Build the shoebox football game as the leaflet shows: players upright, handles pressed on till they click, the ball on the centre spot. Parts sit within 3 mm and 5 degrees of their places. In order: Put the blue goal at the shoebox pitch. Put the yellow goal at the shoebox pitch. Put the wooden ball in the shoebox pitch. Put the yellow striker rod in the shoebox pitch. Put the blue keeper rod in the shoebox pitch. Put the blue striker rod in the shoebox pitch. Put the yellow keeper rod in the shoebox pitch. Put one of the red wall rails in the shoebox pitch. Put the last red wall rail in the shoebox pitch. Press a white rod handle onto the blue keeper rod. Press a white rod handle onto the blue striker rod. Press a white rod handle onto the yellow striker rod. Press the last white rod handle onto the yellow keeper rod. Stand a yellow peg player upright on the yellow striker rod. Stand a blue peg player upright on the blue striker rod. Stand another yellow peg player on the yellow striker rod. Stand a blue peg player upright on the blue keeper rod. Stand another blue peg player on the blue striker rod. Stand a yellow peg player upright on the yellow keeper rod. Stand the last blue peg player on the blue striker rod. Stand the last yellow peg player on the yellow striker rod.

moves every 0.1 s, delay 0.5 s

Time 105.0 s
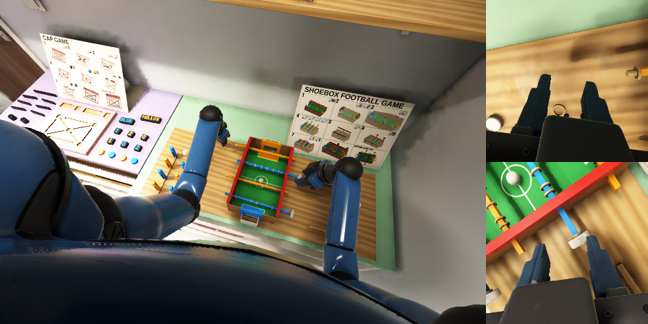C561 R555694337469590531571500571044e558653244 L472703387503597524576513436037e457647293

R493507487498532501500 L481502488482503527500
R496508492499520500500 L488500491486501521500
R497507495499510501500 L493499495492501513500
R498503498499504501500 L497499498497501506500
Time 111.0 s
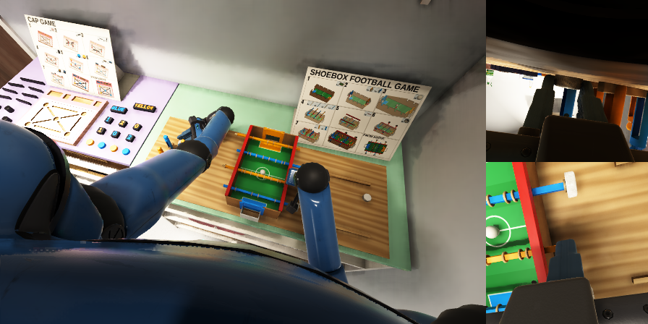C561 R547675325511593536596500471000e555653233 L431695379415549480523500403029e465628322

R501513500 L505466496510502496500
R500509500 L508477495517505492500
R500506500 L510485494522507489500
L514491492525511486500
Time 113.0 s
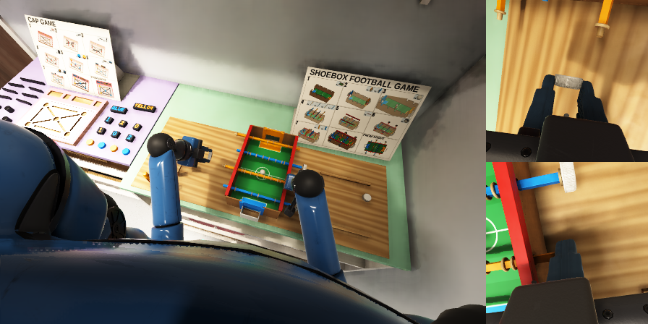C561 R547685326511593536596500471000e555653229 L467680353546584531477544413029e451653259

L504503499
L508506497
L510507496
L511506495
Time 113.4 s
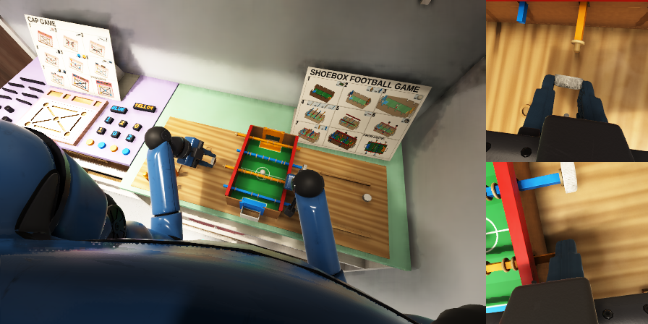C561 R547685326511593536596500471000e555653229 L470681349555582514472535410029e451653264

L510503496
L508501497
L507500498
L507500498
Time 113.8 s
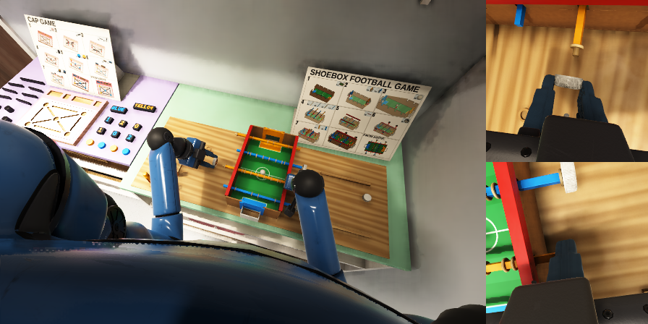C561 R547685326511593536596500471000e555653229 L472683348555582514472534410029e451653263

L507500498
L506499498
L506499498
L505500498
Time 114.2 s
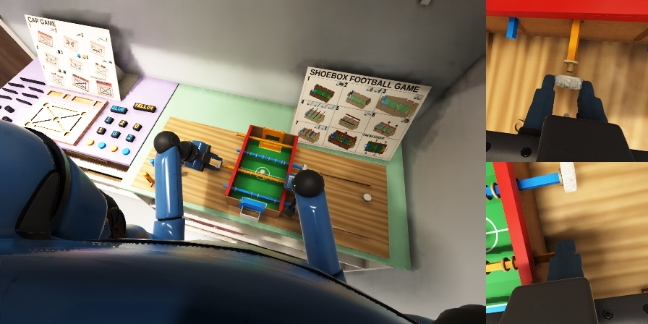C561 R547685326511593536596500471000e555653229 L476685347555582514472534410029e451653261

L503500499
L502500499
L502500499
hold
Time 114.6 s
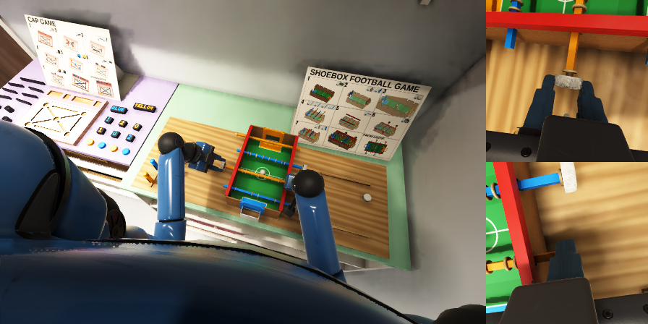C561 R547685326511593536596500471000e555653229 L479685346555582514472534410029e451653260

hold
R501500499 L500500500
R504498499 L498500500
R505491498 L496500501
R505483498 L495500501
R504479499 L496500501
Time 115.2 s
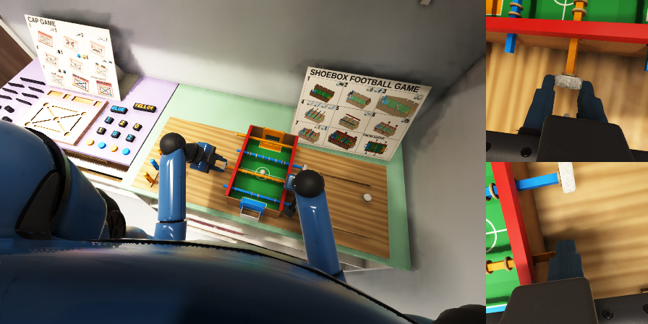C561 R548685326511593536596500470000e555653229 L480684346555582515473534410029e451653259

R502480500
R500487500
hold
hold
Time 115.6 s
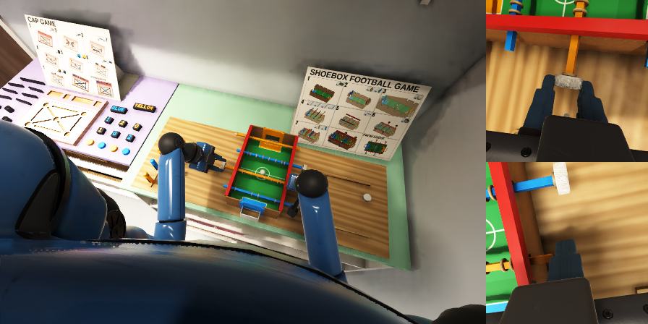C561 R549683325511593536596500471000e555653229 L479685346556582514472534410029e451653259

hold
L500500500500500501515
hold
hold
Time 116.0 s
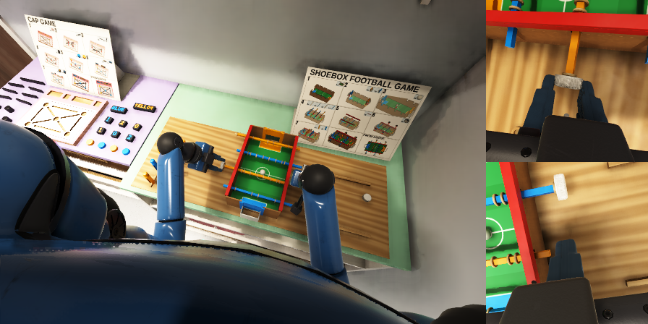C561 R550676325511593536596500471000e555653231 L478685346556582514472534410029e451653260

hold
hold
hold
R505498498500501500500 L500495500
R514495496501502499500 L500488500
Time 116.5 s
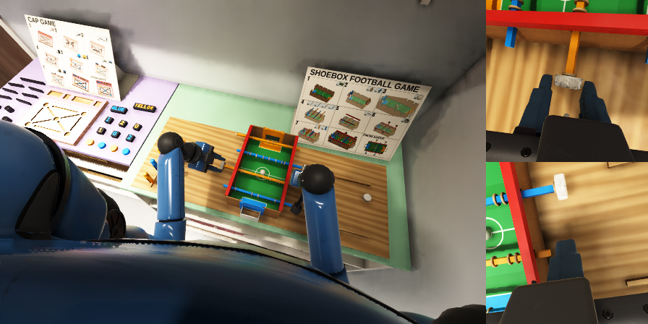C561 R550676325511593536596500471000e555653231 L478685346555582514472534410041e451653260

R528491492502503499500 L502478499500499500500
R542487488502505499500 L504469499499497501500
R551484485503506499500 L512470498498490503500
R554483484503507499500 L525479496495478507500
R554483484503507498500 L535490494492469509500
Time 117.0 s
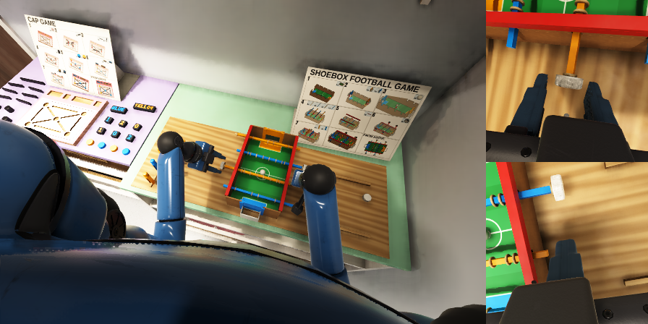C561 R552675324511593536595500470000e555653231 L479683346555582514472534410044e451653260

R552483485502506498500 L540497493491465509500
R551483485502506498500 L543500492489463509500
R552484485503507498500 L545501491487461507500
R553484485503507498500 L548502490486461503500
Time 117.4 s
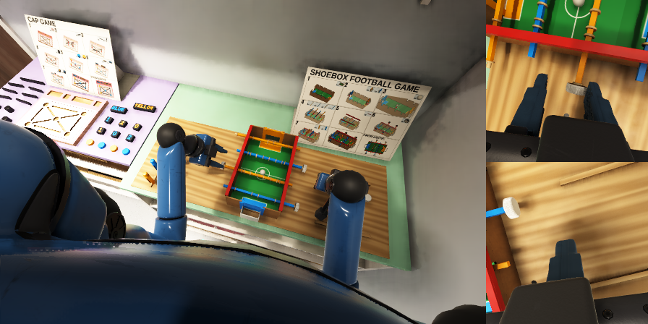C561 R571669319515591539593501463000e555653226 L482671346549585519482531407044e451653262

R554483485502507498500 L552502488486460498500
R550484486502506498500 L555501487487460494500
R537488489502505498500 L557500487489460491500
R523492492 L557500488491460489500
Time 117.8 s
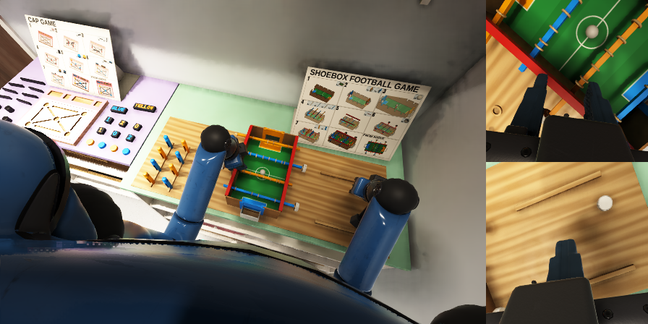C561 R594662312520589541589501454000e554653228 L501670342524594525531517406044e453653264

R511495496500501499500 L556500489492460490500
R503498499 L555501489491460491500
L555505489490461492500
L554509489489462492500
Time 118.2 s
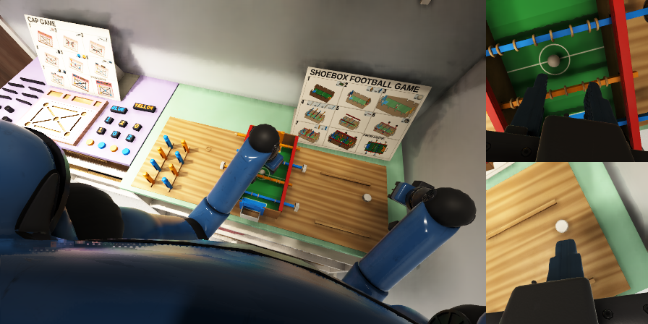C561 R615655306526587542584501446000e557653234 L524671337514597517580499440044e465651275

L554514489489462492500
L553517490488464491500
L549518489484469489500
L544516489479474486500
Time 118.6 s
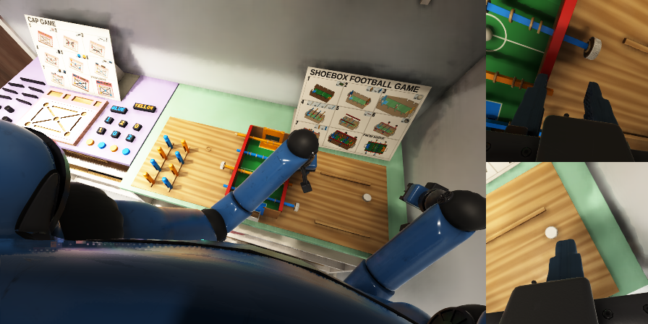C561 R620653305528587542583500445000e560653236 L549671332517597515598483497044e478647280

L541514489475477483500
L540513490473479480500
L541512492474479476500
L541510493477478474500
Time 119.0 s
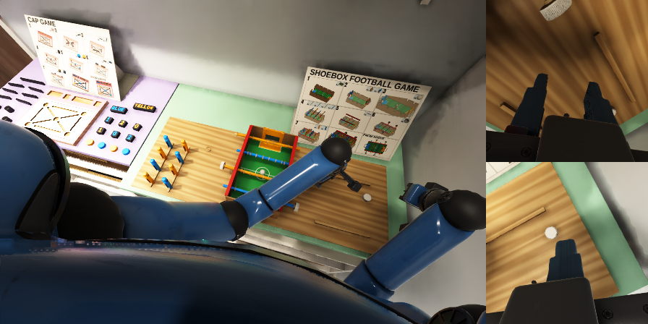C561 R620654305528587542583500445000e560653236 L573678327522597508582477553044e491641284

L540508495480477472500
L536507497483478472500
L526505500488482478500
L516503502494487486500
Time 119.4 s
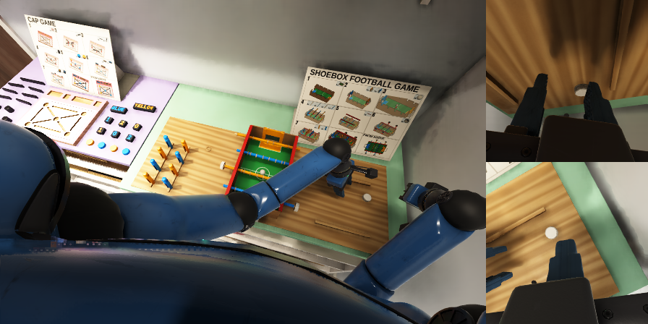C561 R620654305528587542583500445000e560653236 L592685322547587485553486584044e496637288

L507501503498493492500
hold
hold
hold
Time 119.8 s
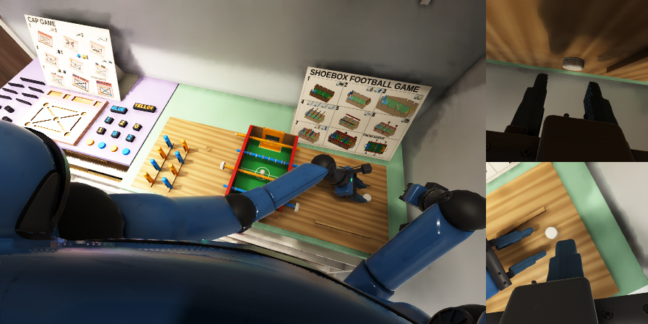C561 R620654305528587542583500445000e560653236 L609688319581557484521498598044e495638288

L499500501
R500500500
L499500501
hold
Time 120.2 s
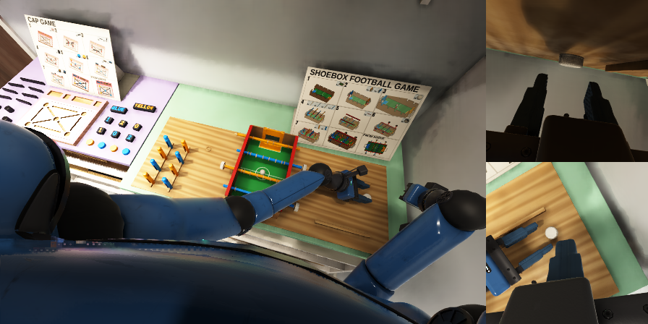C561 R620654305528587542583500445000e560653236 L612689319587549490512500599044e495638286

hold
L500500500500500500508
hold
L500499500
hold
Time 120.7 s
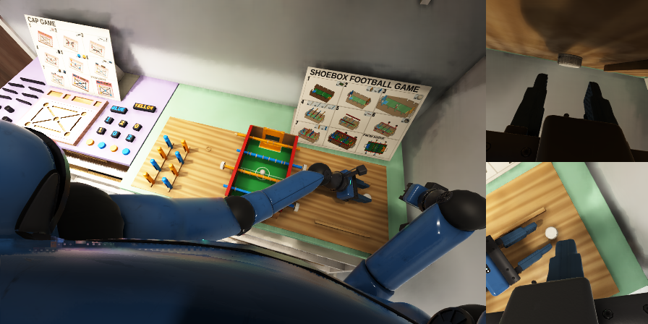C561 R620654305528587542583500445000e560653236 L611689320587548490512499599044e494638286

hold
L502503499
L504506499
L507509499
L509512499
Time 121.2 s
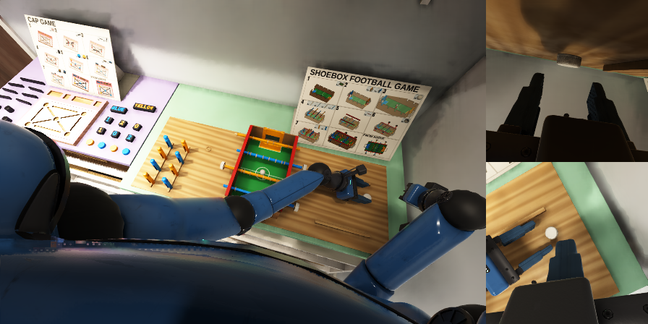C561 R620654305528587542583500445000e560653236 L611689320587548490512499599052e494638286

L509511499
L506507499
L503504499
hold
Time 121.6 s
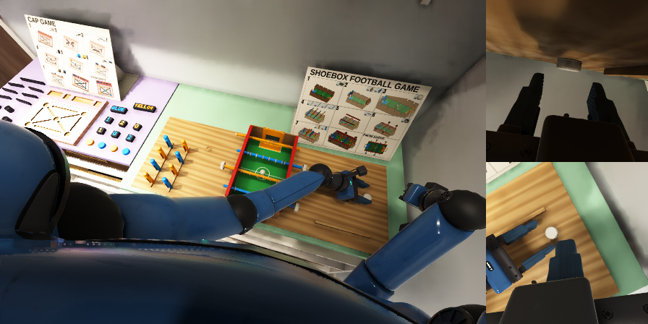C561 R620654305528587542583500445000e560653236 L613691320587548490512499599052e496637287

hold
hold
hold
hold
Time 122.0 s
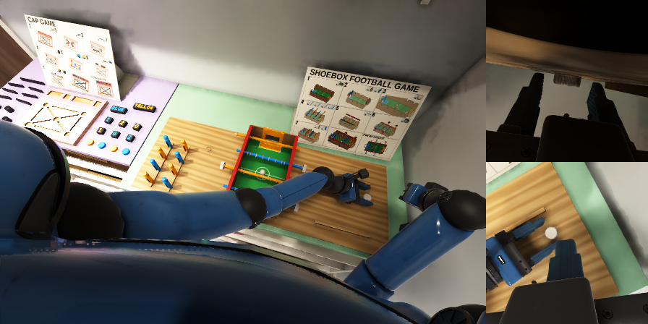C561 R620654305528587542583500445000e560653236 L616695319587548490512500599052e502632289

L501499499
hold
L501500500
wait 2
L500499500499500500460
L500499500499500500460
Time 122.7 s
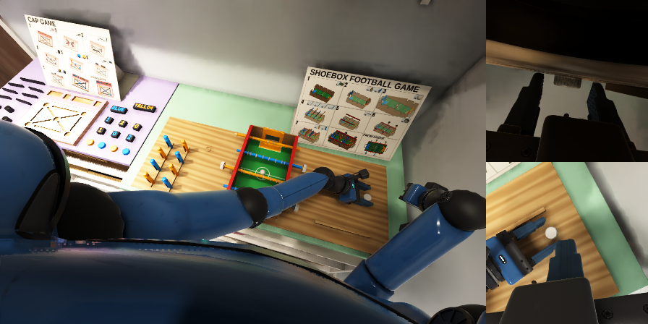C561 R620654305528587542583500445000e560653236 L616695319587548490512500599052e502632289

L500499500500500500460
hold
L500500500500500500460
L500500500500500500490
